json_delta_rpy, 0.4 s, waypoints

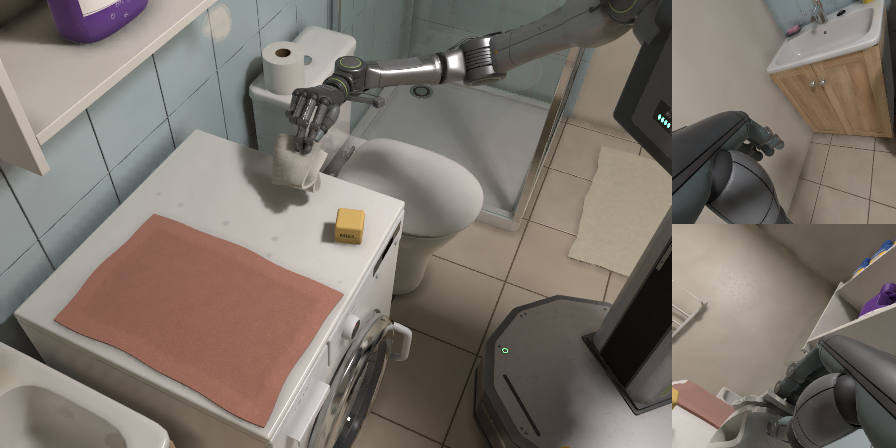R 684 -406 118, 61 60 -51, 37 36 86, 9, tips 18 38 149, 28 65 150, 8 64 150, -11 48 74, -25 48 67. L 688 495 165, 0 0 -100, -100 0 0, 114, tips 18 13 147, 25 -124 148, 5 -124 149, -15 -125 145, -33 -123 122. Camera 957 554 992, -22 -63 -75, -95 33 1

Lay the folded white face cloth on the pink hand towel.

{"right": {"position": {"x": 83.9, "y": 92.8, "z": 17.4}, "rotation": {"roll": -3.2, "pitch": 3.3, "yaw": 0.1}, "grip": 0.00, "thumb": {"thumb_x": 2.0, "thumb_y": 18.3, "thumb_z": -5.0}, "index": {"index_x": -0.9, "index_y": -7.8, "index_z": -3.0}, "middle": {"middle_x": -1.0, "middle_y": -8.8, "middle_z": -4.2}, "ring": {"ring_x": -0.9, "ring_y": 0.9, "ring_z": -5.0}, "little": {"little_x": 0.0, "little_y": 0.2, "little_z": -4.0}}, "left": {"position": {"x": 0.4, "y": -0.3, "z": -0.1}, "rotation": {"roll": 0.0, "pitch": -0.1, "yaw": 0.0}}}
